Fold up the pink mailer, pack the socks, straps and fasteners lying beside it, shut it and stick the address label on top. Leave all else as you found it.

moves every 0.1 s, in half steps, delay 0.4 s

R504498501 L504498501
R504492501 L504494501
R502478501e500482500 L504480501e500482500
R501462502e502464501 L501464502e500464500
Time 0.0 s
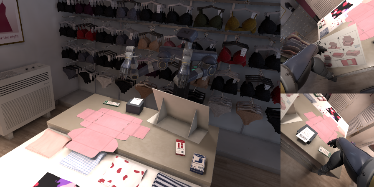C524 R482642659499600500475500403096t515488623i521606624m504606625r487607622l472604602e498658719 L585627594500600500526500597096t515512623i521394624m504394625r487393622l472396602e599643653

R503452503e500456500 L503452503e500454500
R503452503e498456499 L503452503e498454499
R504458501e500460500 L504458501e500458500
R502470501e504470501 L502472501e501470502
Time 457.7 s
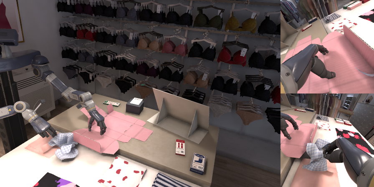C524 R383682492537591521573486433000t516543624i524554625m506552624r490539563l479539557e276662467 L441693521496596474409507541079t515500624i524407625m506406625r491459565l478461560e372669604

R513490504t500480500i500519500m500519500 L488478486503530478500
R501498502501500496500m500513500 L487478488503528478500
R498500501 L485478487502528480500
L484480485503530482500t500502500i500498500m500498500
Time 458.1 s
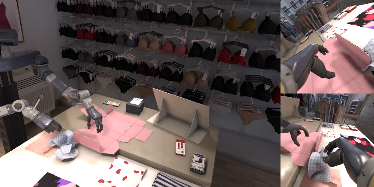C524 R391673494544584532579481442018t515530624i524564625m506563625r490540566l479539560e278660467 L439687517506597475422520559077t515499624i524407625m506407625r491459566l478461560e372669605

L483482480503530482500t500501500i500499500m500499500
L482484476505530483500t500504500i500496500m500496500
L480484475508530481500t500501500i500499500m500499500
L481482473508530481500t500505500i500495500m500495500
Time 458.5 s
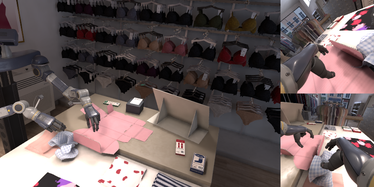C524 R393672494546582534579479443056t515511624i524582625m506582625r490540566l479539560e278661467 L437682514516596475441529575076t515499624i524408625m506408625r491459566l478461560e373669607

L481484473507530483500t500502500i500498500m500499500
L480486471507530483500t500506500i500494500m500493500
L478490470507530483500t500503500i500498500m500499500
L477504472508526488500t500506499i500497500m500493500
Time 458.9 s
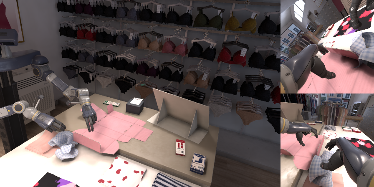C524 R393672494546582534579479443057t515511624i524582625m506583625r490540566l479539560e278661467 L434679508523594475464532588082t515502624i524405625m506405625r491459566l478461560e374666605

L479526473508520494500t501500500i500497500m500499500
L487542481507514498500t500503499i500496499m500495500
L494548494t500499500i499500500m500499500
L497548503502502501500t500503499i500498499m500497500
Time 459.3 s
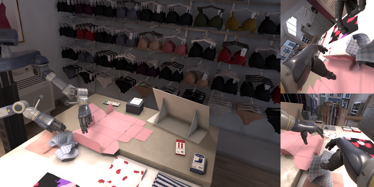C524 R393672494546582534579479443057t515511624i524582625m506583625r490540566l479539560e278661467 L430676502529592475489529595093t515508624i524399625m506400625r491459566l478461560e375662601

L498546506i500497499
L502530507
L507512512
L509498517
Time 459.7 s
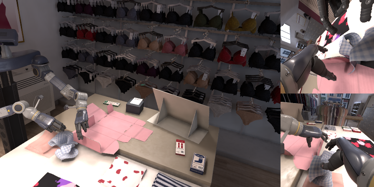C524 R393672494546582534579479443057t515511624i524582625m506583625r490540566l479539560e278661467 L427684497529593476501525597096t515510624i524398625m506396625r491459566l478461560e373661597

L506496521
L506498521
L508500521
L508500521
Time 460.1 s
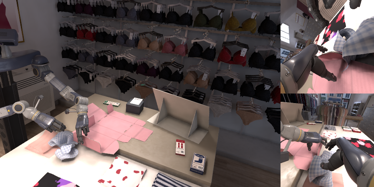C524 R393672494546582534579479443057t515511624i524582625m506583625r490540566l479539560e278661467 L428691498529593477501524597096t515512623i524395625m506394625r491459566l478461560e372664597

L508500521e507498511
L506498514e508494509
L503498509
hold
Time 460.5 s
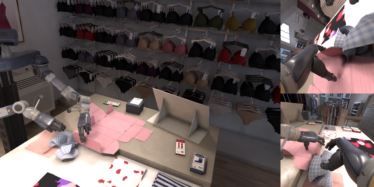C524 R393672494546582534579479443057t515511624i524582625m506583625r490540566l479539560e278661467 L430691502529593477501524597096t515512623i524395624m506394625r491459566l478461560e372665600

hold
hold
hold
hold
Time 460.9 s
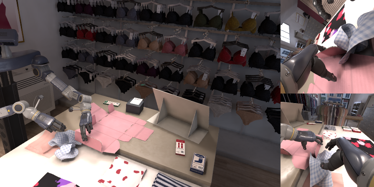C524 R393672494546582534579479443057t515511624i524582625m506583625r490540566l479539560e278661467 L432691505529593477501524597096t515512623i524395624m506394625r491459566l478461560e374665602

R495498503
hold
R498498501
hold
hold
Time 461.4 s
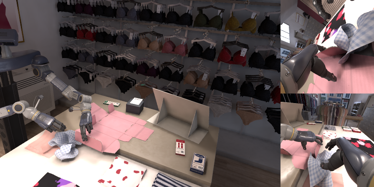C524 R393672494546582534579479443057t515511624i524582625m506583625r490540566l479539560e278661467 L431691505529593477501524597096t515512623i524395624m506394625r491459566l478461560e374665602

hold
Lt500498501i500502501m500502500
L499506504494502500500t500501500i499500500m500499500
L500514506487502500500t500501500i500499500m500499500
L500514506485500500500
L500510506484498499500t500499500i500501500m500501500
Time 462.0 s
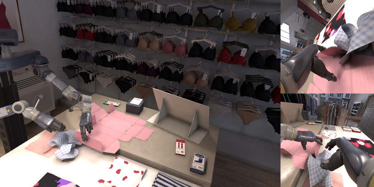C524 R393672494546582534579479443057t515511624i524582625m506583625r490540566l479539560e277661467 L431691505529593477501524597096t515512623i524395624m506394625r491459566l478461560e374665602

L503508511482494499500t501494502i500502501m500503501l501500499
L505508516481490501500t501490503i500503501m500504501r499500498l501500498
L507512517483488501500
L507514517487486500500t502491503i500503501m500503500r500500497l500500498
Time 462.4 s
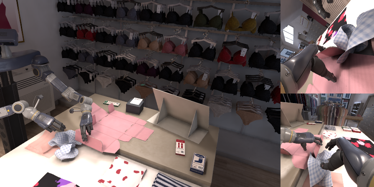C524 R393671494546582534579479443057t515511624i524582625m506583625r490540566l479539560e278661467 L431692505529590469501532595096t514514622i524395625m506394625r491459566l478461560e372669604

L506518514492486500500t502490503i500504501m500506500l500499498
L505522512494486500500t502491502i500504501r500500498
L505524510498484501500t502491502i500504501m499506500l500499498
L505526510499484502500t502491502i500503501m499506500r500499498
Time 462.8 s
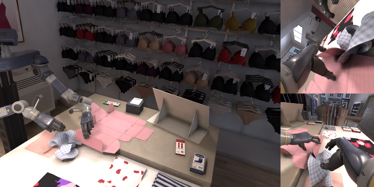C524 R393671494547582534579479443057t515511624i524582625m506583625r490540566l479539560e278661467 L432691507532586461494543590096t513508624i523399626m507397626r490459564l479461558e369675608

R502500501 L506526508502484501500t502492501i500503500
L506528506504484501500
L505528504506484502500t503503500i500498499m499500500
L507530504509486505500t503503500i500498499m500501500r500500501
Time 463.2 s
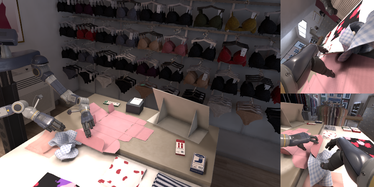C524 R392671494547582534579479443057t515511624i524582625m506583625r490540566l479539560e278661467 L433691510537586465483544588082t513500626i523404627m507401626r490459561l478460555e367679610

L507530504513486506500t504504499l501500501
L506530508515488507500t504504499
L504530507515490507500r500501501
L505530506514490508500t504504499i500501500m499502500
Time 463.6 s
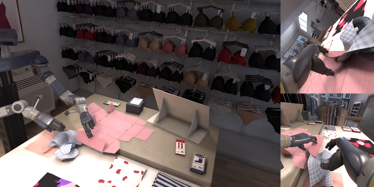C524 R392671494547582534579479443057t515511624i524582625m506583625r490540566l479539560e278661467 L433692511540588474473539588076t511495627i523405627m506403626r490459560l478460555e366679609

L505528506512492508500l500501501
L505526506511494505500
L504524507507496504500m500501500
Lt504501500i500504500m500505500
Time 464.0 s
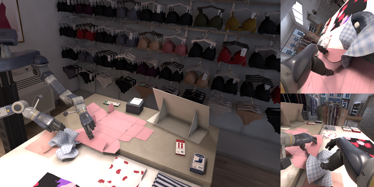C524 R393671494547582534579479443057t515511624i524582625m506583625r490540566l479539560e278661467 L434694511538592487464528589073t511492626i523405626m507403626r490459562l479460556e367676605

Lt504500500i500505500m500506500l500500499
L502520509499500502500t504498500i500505500m500507500r500499499
Lt504496500i500506500m500508500l500499499
Lt504494500i500506500m500508500
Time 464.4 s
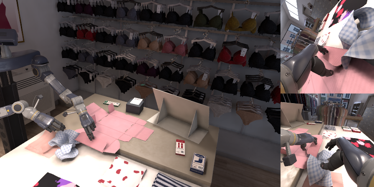C524 R393671494547582534579479443057t515511624i524582625m506583625r490540566l479539560e278661467 L434694511535593494460521589071t511491625i523406626m506404625r490460562l479461557e369673602

Lt504492500i500507500m500509500r499500499l500499499
Lt504489499i500508499m500509499
Lt504487499i500508499m500509499r500500499
L503518503t505484498i500510499m500510499l501500499
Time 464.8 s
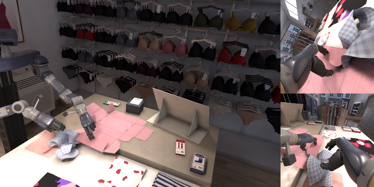C524 R393671494547582534579479443057t515511624i524582625m506583625r490540566l479539560e278661467 L434695511535593494460521590064t511490625i523411626m506409625r490459561l478460555e369673602

Lt505484498i499513499m500510499r500499498
Lt504487498m500508499l500500498
Lt503496499i499508499m500503499r500499497
Lt502505501i500502500m500498501l500499498
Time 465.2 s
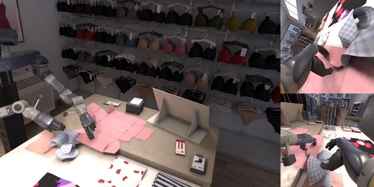C524 R393671494546582534579479443057t515511624i524582625m506583625r490540566l479539560e278661467 L435695512535594494460521589048t511481624i524417625m506420624r490459560l478459555e368673602

Lt501511502i501499500m500495501r500499498
R508512507 Lt501513502i501498500m500495501
R524528511 Lt501513502i501497500r500500501l501500501
R531540514 Lt501512502m500497500r500501502l501501502
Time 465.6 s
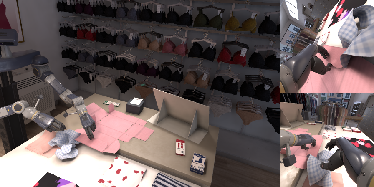C524 R393671494546582534579479443057t515511624i524582625m506583625r490540566l479539560e278661467 L435696511535593493460521589027t515468622i523425625m506428623r490458558l478459553e368673602

R531540516 Lt501511502m500498501r500501503l501501503
R525538514e519512512 Lt501511502i500498501r500501503l500501503
R519536512500500500500 Lr500501503l500501503
R514534510 Lm500499500r500501503
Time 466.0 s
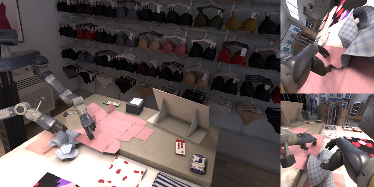C524 R396675495546582535579479443057t515511624i524582625m506583625r490540566l479539560e279662468 L435696511535593493460522589036t514474622i523423625m506423624r490457557l479459552e368673602

R510532507 Lt501510501i500499500r500501503l500501502
R507528504
R505526504 Ll500500501
R503526503 Lr500500501
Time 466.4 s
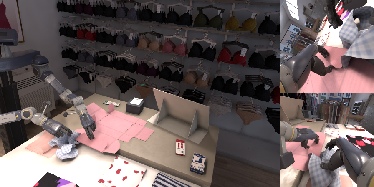C524 R401684498546582535580479443057t515511624i524582625m506583625r490540566l479539560e283666471 L435695511535593493461522589040t514476623i524421626m506421625r490459561l479460556e368673602

R503526503 Ll501500501
R503526503e503506505
R504524501
R504524501
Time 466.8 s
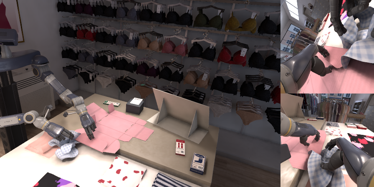C524 R403690498546582535579479443057t515510624i524582625m506583625r490540566l479539560e284669473 L435695511535593493461522589042t514477623i523421625m506420625r490460564l478461558e368673602

R505524504
R503518503 Lr500500501
R501508502t500501500
hold
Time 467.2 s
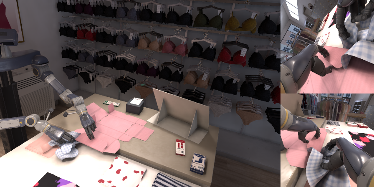C524 R404696498546582535579479443057t515510624i524582625m506583625r490540566l479539560e284671475 L435695511535593493461522589042t514477623i523421625m506420625r490460565l479461558e368673602

hold
hold
hold
R501500502
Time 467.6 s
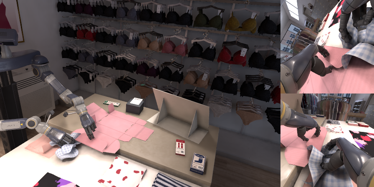C524 R404699499546582535579479443057t515510624i524582625m506583625r490540566l479539560e284673476 L435695511535593493461522589042t514477623i523421625m506420625r490460565l479461558e368673602

hold
R502500501
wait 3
R502500509t500503500i500499500m500499500
R502500513t500505500i500498500m500498500l500500499
Rt500509500i499496500m500496500r500500497l500500498
Rt500510500i499495500m500496500l501500497
Rt501507500m500497500r500500497
Rt501514498i500493499m500493499r500500497l501500497
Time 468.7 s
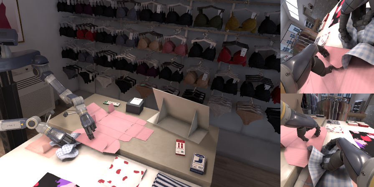C524 R404699499546582535579479443057t515511624i524582625m506583625r490540566l479539560e285673476 L435695511535593493461522589042t514477623i523421625m506420625r490460565l479461558e368673602

Rt500502500i501497500m500497500r500500503l500500503
Rt500498500i501496500m500496500
Ri500497501m500496501
Ri500496500
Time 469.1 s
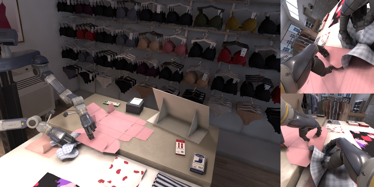C524 R404699500546582535580479443047t515516625i523577625m506578625r490540563l479539557e285673476 L435695511535593493461522589042t514477623i523420625m506420625r490460565l479461558e368673602

Ri500495500m500495500
Ri500495500m500495500
Ri500495500m500495500
Ri500495500m500495500
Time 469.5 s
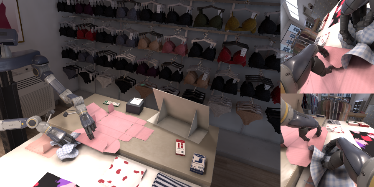C524 R404699500546582535580479443042t515517624i524573625m506574625r490540566l479539559e285673476 L435695511535593493461522589042t514477623i523420625m506420625r490460565l479461558e368673602

Ri500495500m500495500
Ri500495500m500495500
Ri500495500m500495500
Ri500495500m500495500
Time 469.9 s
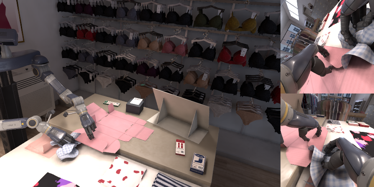C524 R405699500546582535580479443036t515515624i524566625m506567625r490540566l479539560e285673476 L435695511535593493461522589042t514477623i523420625m506420625r490460565l479461558e368673602

Ri500495500m500495500
Ri500494500m500494500
Ri500494500m500494500
Ri500494500m500494500
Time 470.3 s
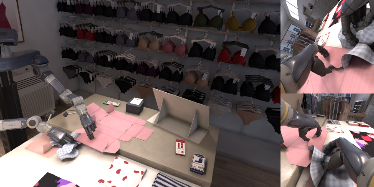C524 R405699500546582535580479443030t515515624i524560626m506560625r490540566l479539560e285673476 L435695511535593493461522589042t514477623i523420625m506420625r490460565l479461558e368673602

Ri500493499m500493499
Rt500508499i499495498m500497498
Rt501521497i497491497m499493496r500500498l500500498
Rt502531493i495486494m498489493r500500497l500500497
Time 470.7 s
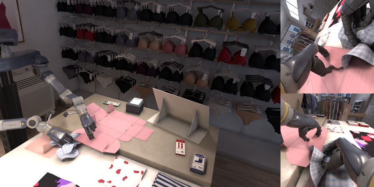C524 R405699500546582535579479443025t515514625i524554626m507555626r490540566l479539560e285673476 L435695511535593493461522589042t514477623i523420625m506420625r490460565l479461558e368673602

Rt502534490i494482492m498486492
Rt501526492m499488494r500500497l501500497
Ri493482492r500500497
Rt501523492m498488494l501501498
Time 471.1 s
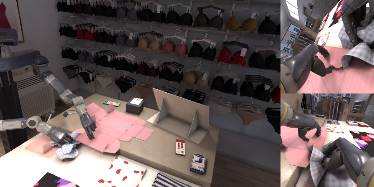C524 R405699499546582535579479443018t516518624i525552626m506550625r490540566l479539560e285673476 L435695511535593493461522589043t513478623i523420625m506420625r490460565l479461558e368673602

Rt501524491r500500497l500500498
Rt501525491l500500498
Ri491484493r499500497l500500498
Rt501526490r499501498l500501498
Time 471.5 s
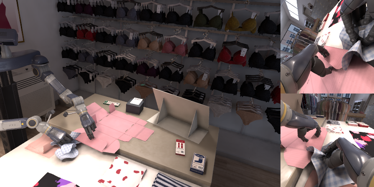C524 R405699499547581534579479442002t517532622i526551626m507546624r491540562l479539556e285673476 L435695511535593493461521589045t513480623i524420625m506420625r490460565l479461558e368673602

Rm497487492
Rr500501499l500501499
R498502506r500501499l500501499
R498502501r500501499
R495502496r500502499l500501499
R494502494
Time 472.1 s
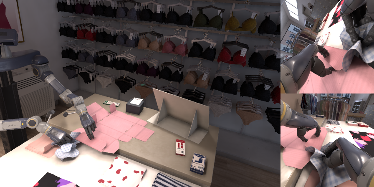C524 R405699499547582534579479442001t517531623i527550625m507546625r490541557l479540552e285674477 L435695511535593493461521589047t512482623i524420625m506420625r490460565l479461558e368673602

R493500489
R492500485t501526490
R491500483
R491498483
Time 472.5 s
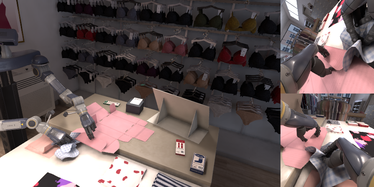C524 R405699499547581535579479443001t517532623i528550625m506546625r490542556l478542551e285673476 L435695511535593493461521589047t513481623i524420625m506420625r490460565l479461558e368673602

R490498484
hold
hold
hold
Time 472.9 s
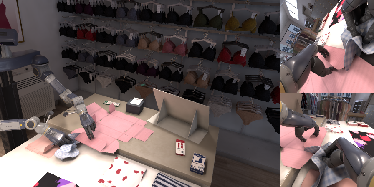C524 R404699497546581535579479443001t518532623i527549625m506546625r490543556l478542551e283673476 L434695511535593493461521589047t515481623i524420625m506419625r490460565l479461558e368673602

R495504494495500503500e504490493
R497510495490500505500
R497514495485500508500
R497518497485500508500t501527490
R497520497487500509500
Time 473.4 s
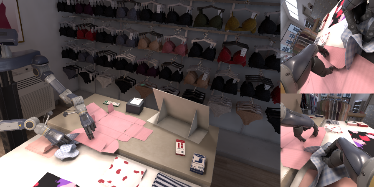C524 R403699496546581535579479443001t518532623i527549625m507546625r490543556l478542551e283673475 L434695511535594493461521589047t515481623i524419625m506419625r490460565l479461558e368673602

R497520497487500509500
R498522499484500510500
R498522499487500509500
R498518499492500506500i491484493m499496497
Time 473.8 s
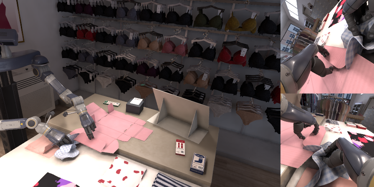C524 R403701495543586528580477445000t519532623i527549625m506545625r490543556l478542551e285672475 L434695511535594493461521589047t515481623i524420626m506419625r490460565l479461558e368673602

hold
R496514499
hold
hold
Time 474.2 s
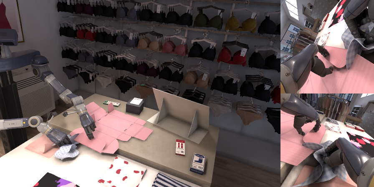C524 R403703495540590520581476446000t522534623i528550626m504534618r490543556l478542551e287671475 L434695511535593493461521589047t515481623i524420626m506419625r490460565l479461558e368673602

R501510498502500501500
R503504497507500498500
R505500497509500497500
R504496499510498495500
R506494500508498494500
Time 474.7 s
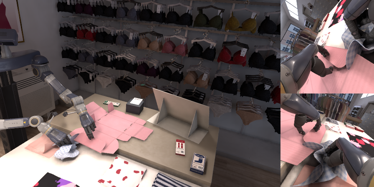C524 R403703495539590519581476447000t522535623i526551626m504534617r490543556l478542551e288671475 L434695511535593493461521589047t515481623i524420626m506419625r490460565l479461558e368673602

R507492498507500496500
R509490498505500497500
R511492497502500499500m501501501
R512492495
